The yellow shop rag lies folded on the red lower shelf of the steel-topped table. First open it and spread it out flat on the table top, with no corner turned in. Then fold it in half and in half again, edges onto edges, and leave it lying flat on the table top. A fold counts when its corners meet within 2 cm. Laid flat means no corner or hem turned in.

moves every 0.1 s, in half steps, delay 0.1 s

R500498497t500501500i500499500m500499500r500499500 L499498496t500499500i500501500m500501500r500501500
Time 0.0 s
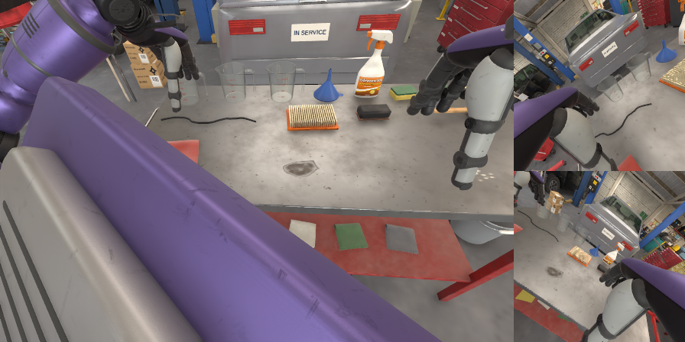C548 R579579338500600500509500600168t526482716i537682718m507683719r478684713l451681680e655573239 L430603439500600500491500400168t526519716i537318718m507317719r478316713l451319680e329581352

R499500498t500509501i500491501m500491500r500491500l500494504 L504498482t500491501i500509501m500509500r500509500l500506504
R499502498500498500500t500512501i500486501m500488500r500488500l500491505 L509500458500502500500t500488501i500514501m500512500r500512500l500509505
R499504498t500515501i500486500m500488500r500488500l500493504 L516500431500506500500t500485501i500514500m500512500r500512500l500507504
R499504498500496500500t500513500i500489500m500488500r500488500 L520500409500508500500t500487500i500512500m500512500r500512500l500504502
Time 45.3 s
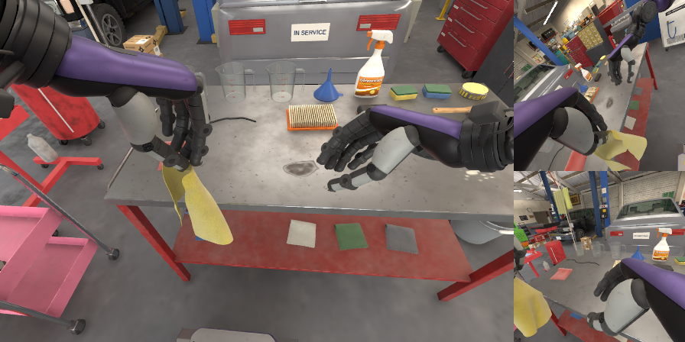C548 R535605342433574496495500600048t526545718i537619720m507619719r478620713l452624691e660524215 L458581332500600500430500429000t528427715i537402719m507405718r478408713l451404691e334568332

hold
hold
hold
hold
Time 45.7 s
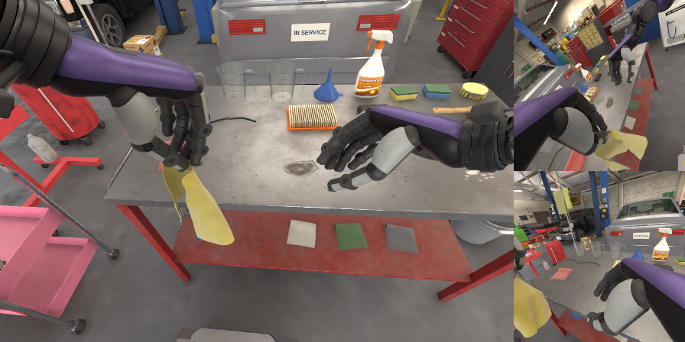C548 R535605342433574496495500600048t526545718i537619720m507619719r478620713l452624691e660524215 L458581332500600500430500429000t528427715i537402719m507405718r478408713l451404691e334568332

hold
hold
hold
R498500504500502500500 L501484504500492500500e491472512
R494502512500506500500 L502468513500484500500e493438528
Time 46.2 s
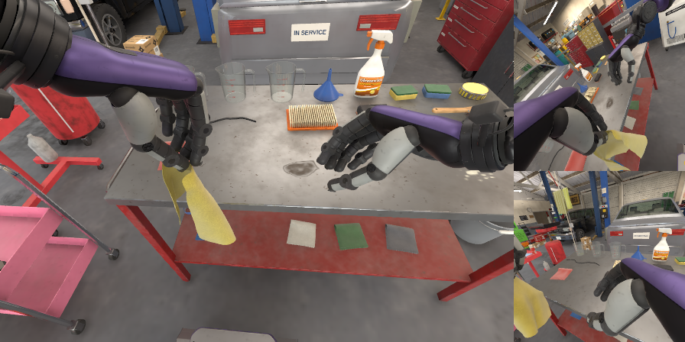C548 R535605342433574496495500600048t526545718i537619720m507619719r478620713l452624691e660524215 L458581332500600500430500429000t528427715i537402719m507405718r478408713l451404691e334568332

R491502519500510500500 L503450525500476500500e500406537
R489504523502514499500 L503442528500468500500e502390540
R485502523502516499500 L503440530501464502500e504382539
R483504520500518500500 L504450529501466502500e510384530
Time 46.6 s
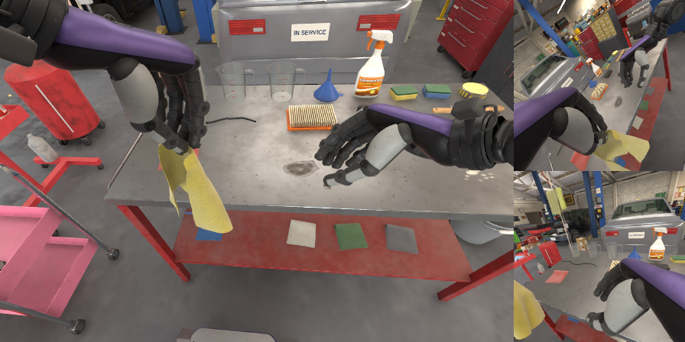C548 R534606347433574501502501600048t526545718i537619720m507619719r478620713l452624691e660527218 L459572337501600500444500417000t528427715i537402719m507405718r478408713l451404691e335549340

R481504519498518501500 L504462532502466503500e505392524
R478506514497518502500 L503474530504464502500e512400516
R476506511498520504500 L501484529504464502500e511406512
R473506507496520505500 L502492526504466502500e515410507
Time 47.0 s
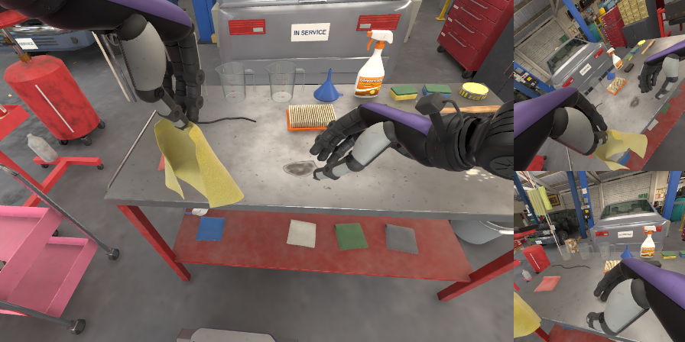C548 R530607352433574508515503599048t526545718i537619720m507619719r478620713l452624691e659533223 L459564344499600501470500405000t528427715i537402719m507405718r478408713l451404691e340524346

R471508504496520505500 L503496528505466504500e521412502
R472506506496520505500 L503496528507466502500e527412500
R472510506495518504500 L503498528505466504500e530416497
R472506506495518504500 L502496526505466504500e535416494
